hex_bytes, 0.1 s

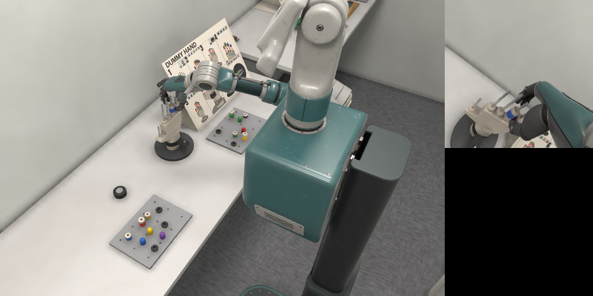R -170 843 1035, -16 98 15, -83 -21 51, 37, tips 16 23 124, 21 76 125, 4 75 125, -16 134 108, -35 119 90. Base. Camera 1809, 0 71 70, 100 0 0

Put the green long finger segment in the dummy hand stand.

80282774D8008008009D1800800800800800800800800800800800800800800800800800800
